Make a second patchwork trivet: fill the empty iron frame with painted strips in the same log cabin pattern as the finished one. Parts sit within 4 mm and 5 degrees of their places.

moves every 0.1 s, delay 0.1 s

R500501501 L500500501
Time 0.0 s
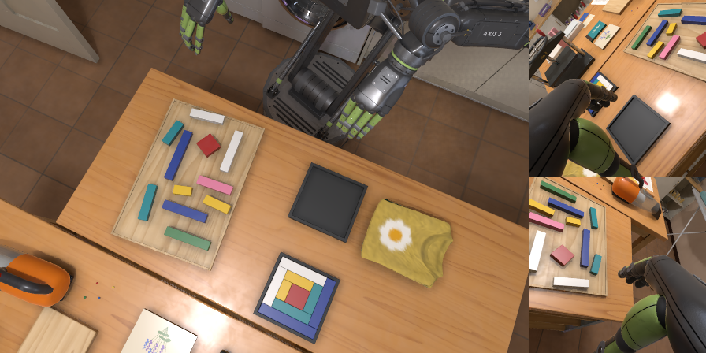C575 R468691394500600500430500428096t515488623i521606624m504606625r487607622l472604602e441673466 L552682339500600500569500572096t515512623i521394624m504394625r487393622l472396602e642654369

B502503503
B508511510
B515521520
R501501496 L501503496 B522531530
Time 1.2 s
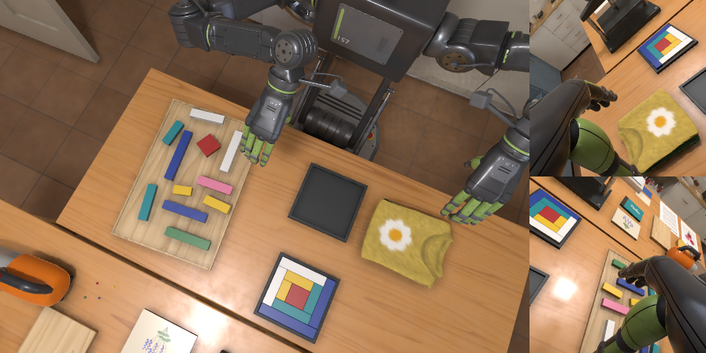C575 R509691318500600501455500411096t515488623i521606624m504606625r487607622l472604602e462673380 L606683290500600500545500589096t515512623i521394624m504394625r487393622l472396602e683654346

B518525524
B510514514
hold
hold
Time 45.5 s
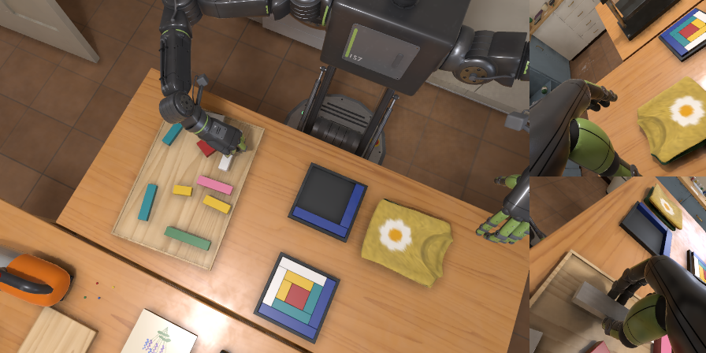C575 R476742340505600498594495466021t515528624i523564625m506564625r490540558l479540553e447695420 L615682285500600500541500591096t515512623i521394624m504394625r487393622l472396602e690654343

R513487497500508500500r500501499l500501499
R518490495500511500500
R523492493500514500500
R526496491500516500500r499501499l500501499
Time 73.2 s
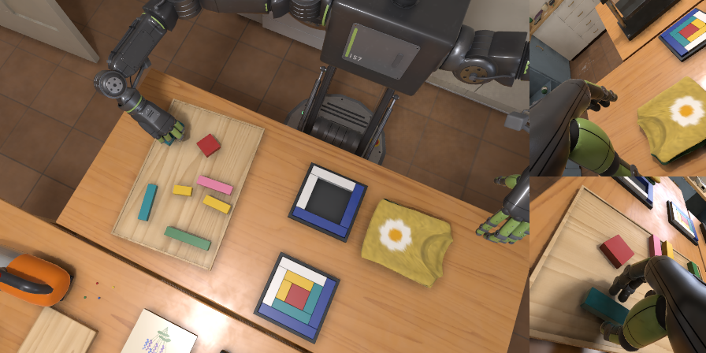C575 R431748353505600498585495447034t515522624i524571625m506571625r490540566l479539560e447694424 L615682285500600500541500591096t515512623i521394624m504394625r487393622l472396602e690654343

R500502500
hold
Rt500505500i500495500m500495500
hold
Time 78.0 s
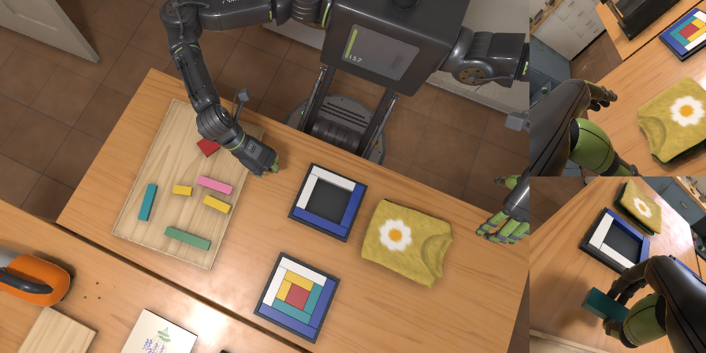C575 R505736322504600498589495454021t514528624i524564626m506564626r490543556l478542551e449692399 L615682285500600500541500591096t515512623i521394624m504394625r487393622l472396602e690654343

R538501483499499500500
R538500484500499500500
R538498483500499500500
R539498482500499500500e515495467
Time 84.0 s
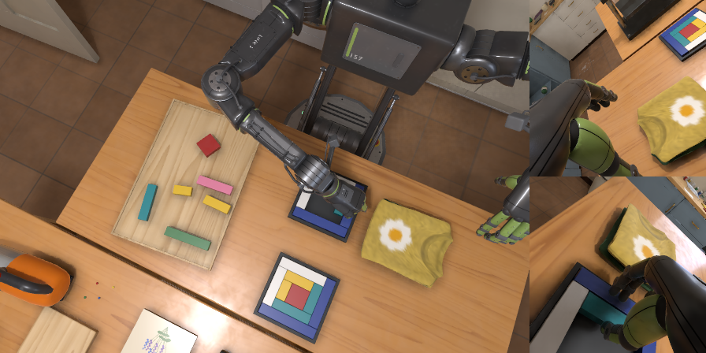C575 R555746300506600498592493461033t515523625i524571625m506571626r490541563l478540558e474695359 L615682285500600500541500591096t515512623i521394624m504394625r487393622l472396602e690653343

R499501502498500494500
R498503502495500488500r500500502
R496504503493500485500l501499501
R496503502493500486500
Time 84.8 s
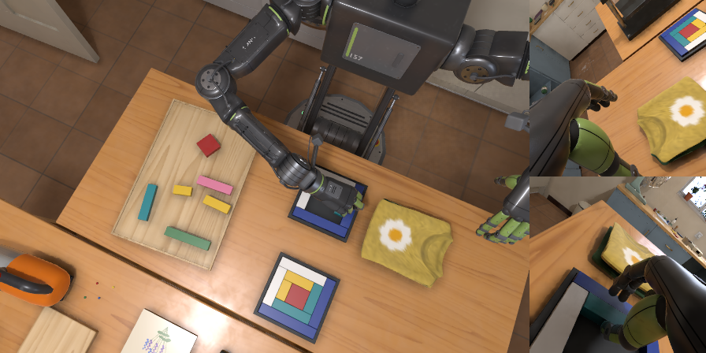C575 R556747300529595489588469463034t515522625i524571625m506571626r490541566l479539560e469707367 L615682285500600500541500591096t515512623i521394624m504394625r487393622l472396602e690653343

R501501502
Rt501502500
R500502502
hold
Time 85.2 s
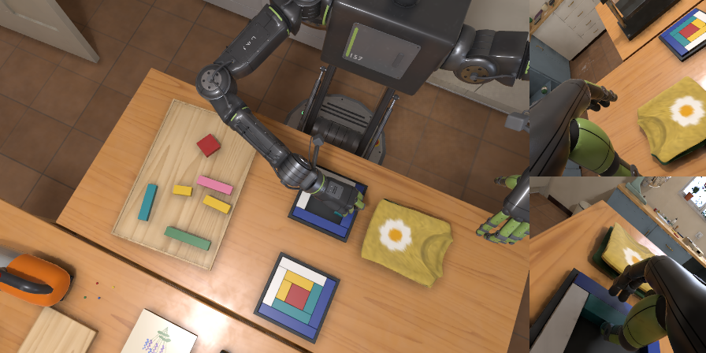C575 R556747300529595489588469463034t515522625i524571625m506571626r490541566l479539560e469707367 L615682285500600500541500591096t515512623i521394624m504394625r487393622l472396602e690653343

R500501501t501502499
hold
Rt500502499
hold
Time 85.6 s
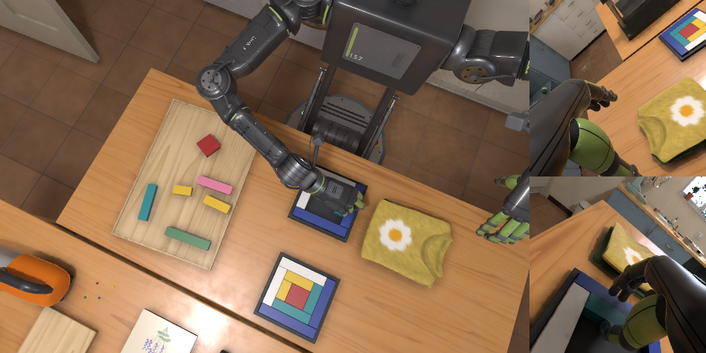C575 R556747300529595489588469463034t515522624i524571625m506571626r490541566l479539560e469707367 L615682285500600500541500591096t515512623i521394624m504394625r487393622l472396602e690653343

Rt500503500
R501500500
hold
hold
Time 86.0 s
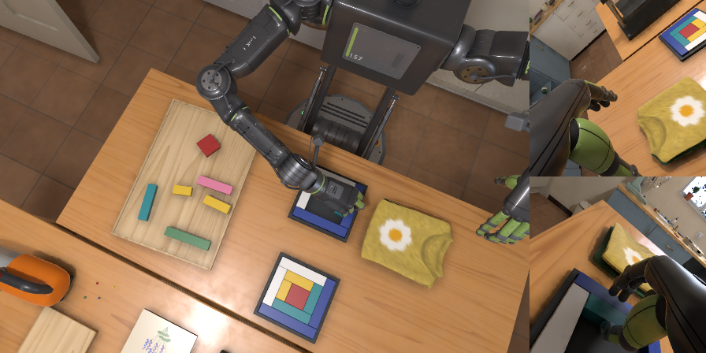C575 R556747300529595489588469463034t515522624i524571625m506571626r490541566l479539560e469707367 L615682285500600500541500591096t515512623i521394624m504394625r487393622l472396602e690653343

hold
R499499501
R498497502t500504500
R499494502
R499491501
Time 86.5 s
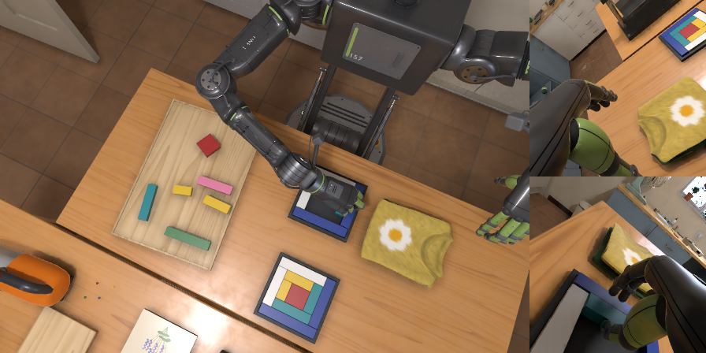C575 R556746301529595489588469463032t515524625i524571625m506571626r490541566l479539560e469707367 L615682285500600500541500591096t515512623i521394624m504394625r487393622l472396602e690653343

R497490501500501500500e496490500
R494490501501503500500
R488487501501506501500t500498500
R482484501501509501500
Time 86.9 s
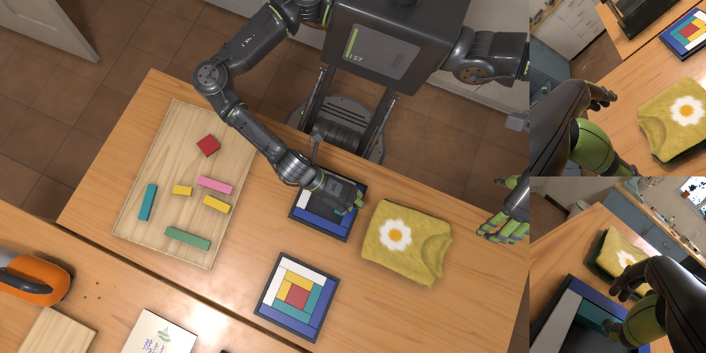C575 R553740301528595488586470458031t515525624i524571625m506571626r490541566l479539560e466702368 L615682285500600500541500591096t515512623i521394624m504394625r487393622l472396602e690654343

R475486501502513501500
R470490501503516501500t500499500
R467495502503517501500
R466499502503518501500
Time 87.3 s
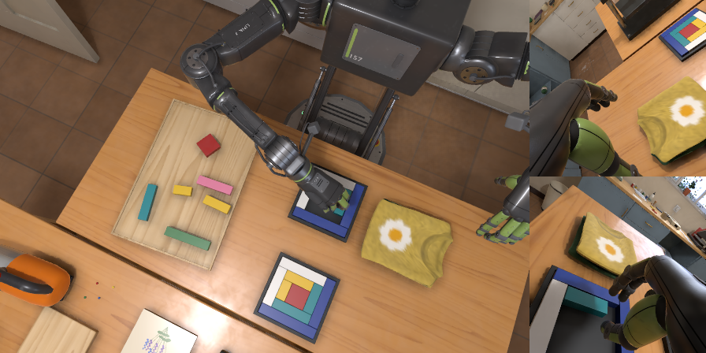C575 R540736301523596486575473439033t515523624i524571625m506571626r490541566l479539560e459695376 L615682285500600500541500591096t515512623i521394624m504394625r487393622l472396602e690654343

R465500500503519501500e487485520
R464501499503519502500
R464501499503518502500
R465500500503518501500
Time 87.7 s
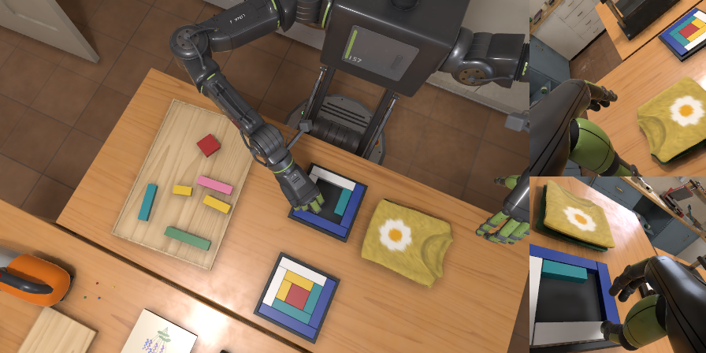C575 R525736300517597485555478420033t515523624i524571625m506571626r490541566l479539560e454690385 L615682285500600500541500591096t515512623i521394624m504394625r487393622l472396602e690654344

R464502500503519501500
R463503499503519502500
R463502499504518502500
R464501498504518501500
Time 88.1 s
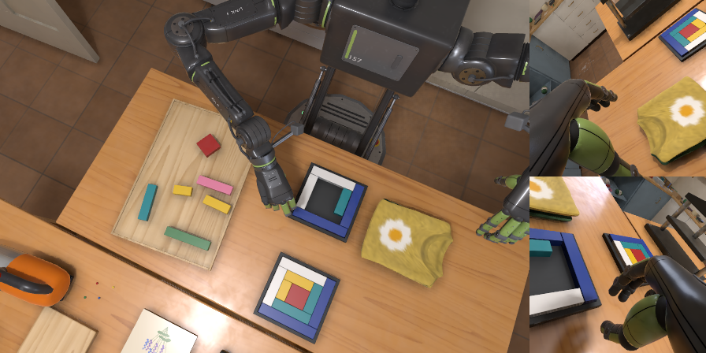C575 R508736299511598486531483406033t515523624i524571625m506571626r490541566l479539560e451689391 L615682285500600500541500591096t515512623i521394624m504394625r487393622l472396602e690654344

R464500499503519501500
R463499500503519502500
R463499500503518502500e498494506
R463501500503518502500m500499500
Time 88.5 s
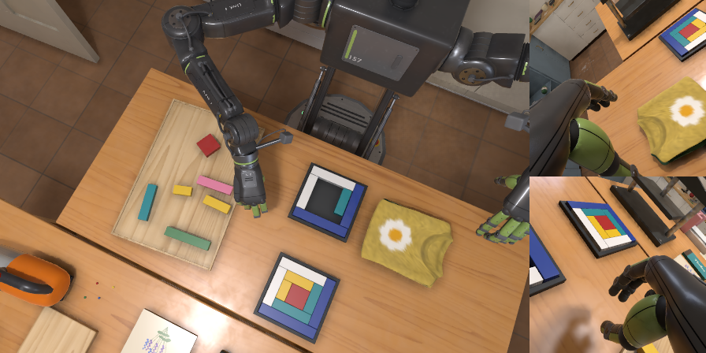C575 R492736299506599488503488401033t515523624i524571625m506571626r490541566l479539560e450688395 L615682285500600500541500591096t515512623i521394624m504394625r487393622l472396602e690654343

R463503499503519502500
R464505499503519502500
R467506500503518502500
R470510502503516501500
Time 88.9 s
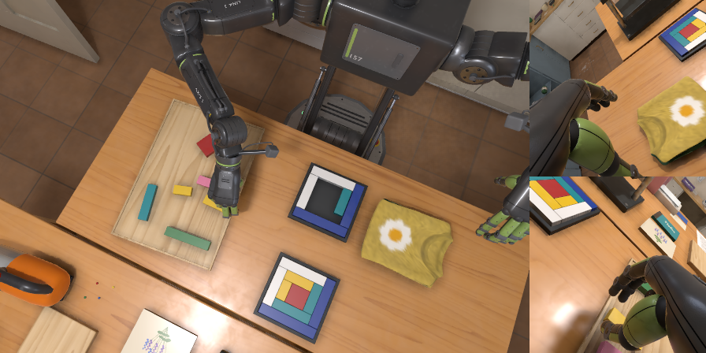C575 R474738298500600493472493404032t515523624i524571625m506570625r490541566l479539560e450688396 L615682285500600500541500591096t515512623i521394624m504394625r487393622l472396602e690654343

R475512501502513501500
R480511500502511501500
R487509501502507501500
R492506501501504501500e500498499
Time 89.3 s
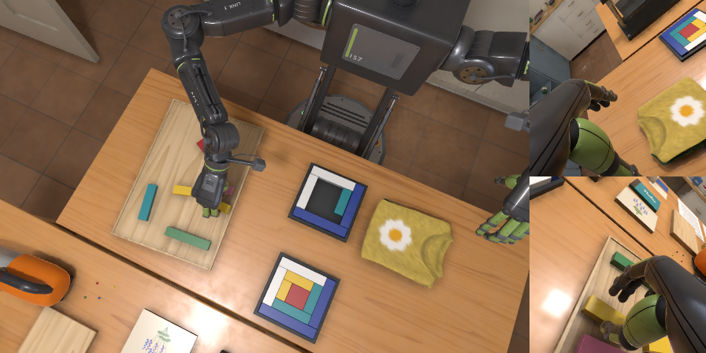C575 R467742298498600495460495408032t515523624i524571625m506570625r490541566l479539560e450689395 L615682285500600500541500591096t515512623i521394624m504394625r487393622l472396602e690654343

R496503501
hold
hold
R500503501500501500500
R500506501
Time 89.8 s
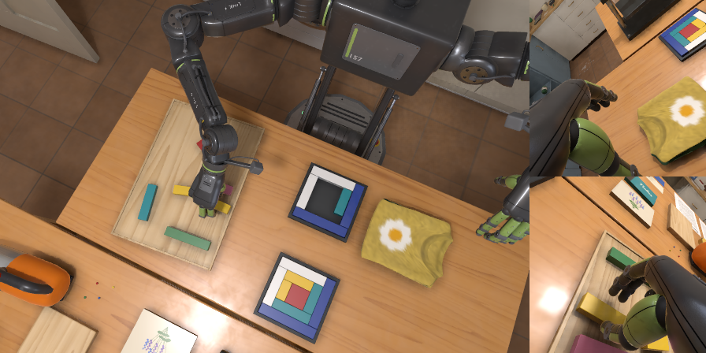C575 R466743298498600496458495409032t515523624i524571625m506570625r490541566l479539560e450689395 L615682285500600500541500591096t515512623i521394624m504394625r487393622l472396602e690654343

R500508501500501500500
R499509501
R499508501
R500507501
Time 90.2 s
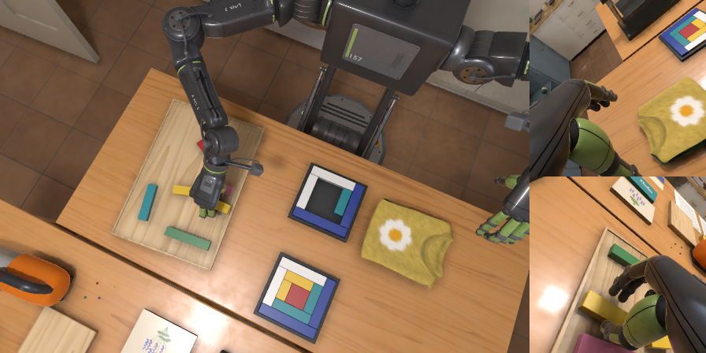C575 R466746299498600496457495410032t515523624i524571625m506570625r490541566l479539560e450690395 L615682285500600500541500591096t515512623i521394624m504394625r487393622l472396602e690654343

R500505500
R500504500
hold
hold
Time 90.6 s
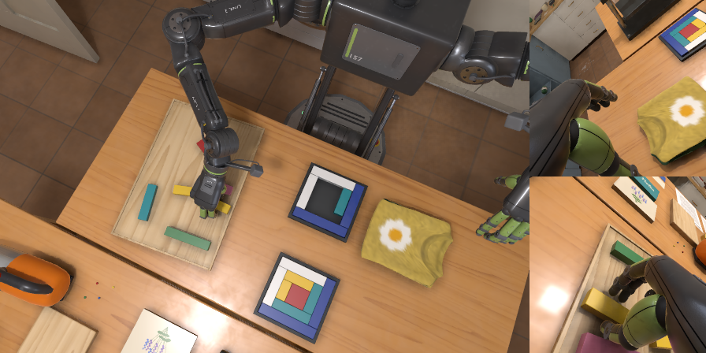C575 R466748299498600496457495410032t515523624i524571625m506570625r490541566l479539560e450691395 L615682285500600500541500591096t515512623i521394624m504394625r487393622l472396602e690654343

Rt500505500i500495500m500495500
hold
Rt500505500i500495500m500494500
Rt500505500i500495500m500494500
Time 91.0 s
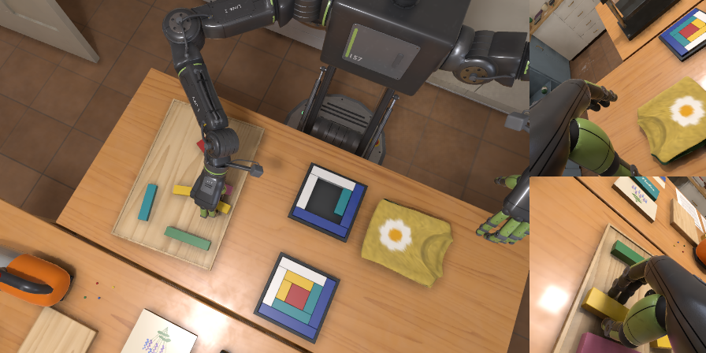C575 R466748299498600496457495410024t515527625i524566625m506566626r490541566l479539560e450691395 L615682285500600500541500591096t515512623i521394624m504394625r487393622l472396602e690654343

Rt500500499i500495500m500499500
Rt500503499i499499500m500498499
Rt501509498i499498499m500497498r500500498l500500499
Rt501514497i499497499m500495498r500500497l501500497
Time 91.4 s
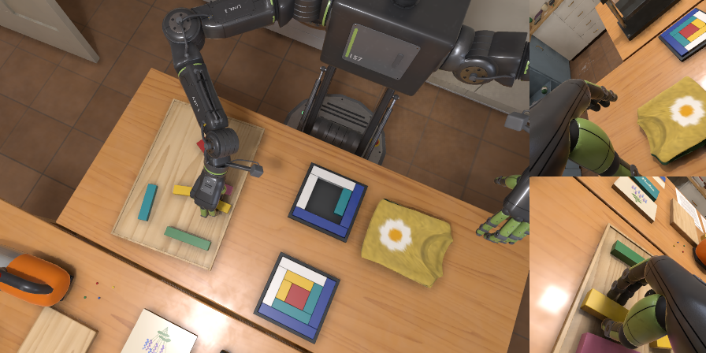C575 R466748299498600496457495410022t515528624i524565626m506564626r490541565l479539559e450691395 L615682285500600500541500591096t515512623i521394624m504394625r487393622l472396602e690654343

Ri499495499m500494498
Ri499494498m500493498r500500497l501500497
R499498500r500500497l500500497
R499495500
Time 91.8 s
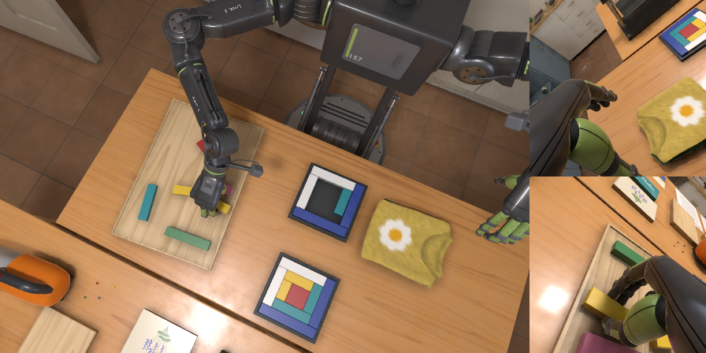C575 R465748299498600496457495410021t515528624i523564625m507564626r490541562l479539556e450691395 L615682285500600500541500591096t515512623i521394624m504394625r487393622l472396602e690654343

R500490501r500500497l500500498
R501487502l500501498
R505485502
R510484503r500501497l500501498
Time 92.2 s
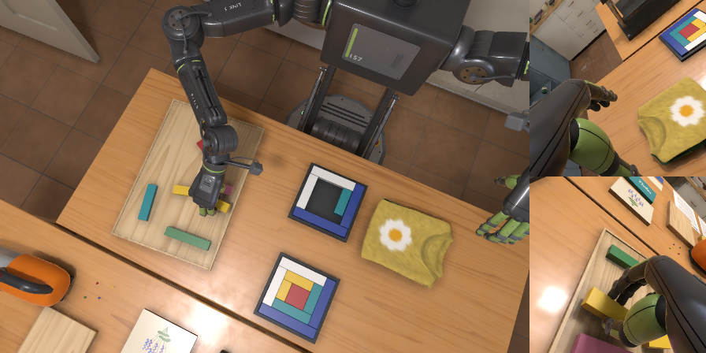C575 R467741299498600496457495410021t515528624i523564625m507564626r490540559l479540553e450689395 L615682285500600500541500591096t515512623i521394624m504394625r487393622l472396602e690654343

R517486503
R524489503
R533491505i500495499r500501499l500501499e503492491
R540492507
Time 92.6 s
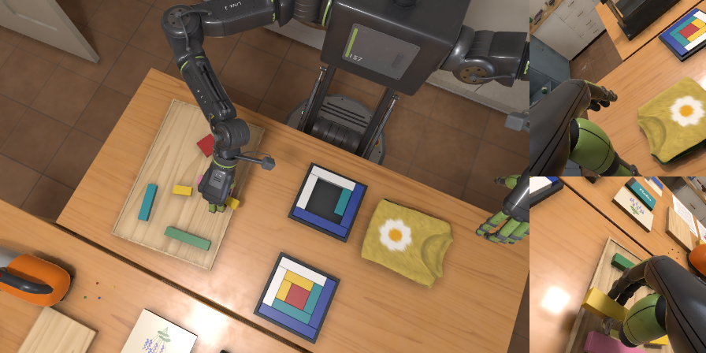C575 R476737301498600496457495410021t515528624i523564625m507564626r490541557l478541551e451686393 L615682285500600500541500591096t515512623i521394624m504394625r487393622l472396602e690653343

R542495507500499500500
R541498507
R541499507
R542500507e511496477
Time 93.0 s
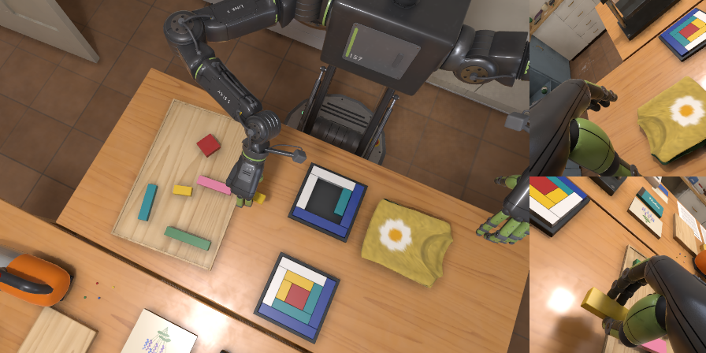C575 R494735304498600495458495409021t515528624i524564625m507564626r490542556l478541551e454686386 L615682285500600500541500591096t515512623i521394624m504394625r487393622l472396602e690653343

R543502507
R542503507
R541503508
R541501508500499500500e519498473
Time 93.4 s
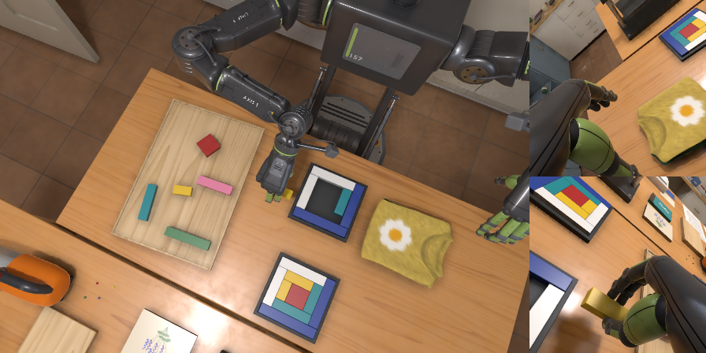C575 R513736307498600495458495409021t515528624i524564625m507564626r490542556l478541551e460685375 L615682285500600500541500591096t515512623i521394624m504394625r487393622l472396602e690653343

R541502507
R541504507
R541506507
R540508508
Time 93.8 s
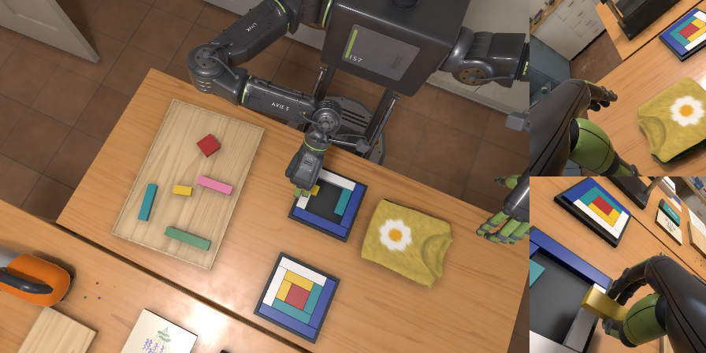C575 R531737310498600495459495409021t515528624i524564625m507564626r490542556l478541551e470686362 L615682285500600500541500591096t515512623i521394624m504394625r487393622l472396602e690654344

R535509507e526503476
R528509505500499500500
R519510503
R512511502
